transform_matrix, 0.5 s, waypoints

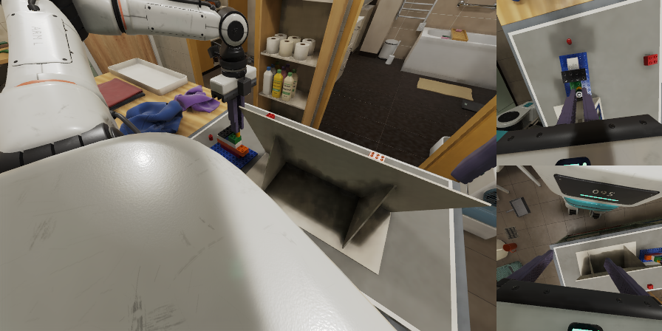R 304 -32 392, 0 0 -100, 1 100 0, 128. L 365 472 137, 1 0 -100, 97 25 1, 14. Base. Head 54 49. Camera 115 64 491, 38 54 -75, 81 -58 0
right matrix: -1.000 0.007 -0.001 0.304 0.007 1.000 0.004 -0.032 0.001 0.004 -1.000 0.392; gripper: 0.128
left matrix: -0.245 0.969 0.006 0.365 0.969 0.245 -0.001 0.472 -0.003 0.006 -1.000 0.137; gripper: 0.014
base: 0.000 0.000 0.000
head: 0.951 0.851

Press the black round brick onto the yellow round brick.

right matrix: -1.000 0.007 -0.001 0.303 0.007 1.000 0.004 -0.031 0.001 0.004 -1.000 0.391
left matrix: -0.249 0.969 0.004 0.365 0.969 0.249 -0.005 0.472 -0.006 0.002 -1.000 0.131; gripper: 0.000
head: 0.948 0.851
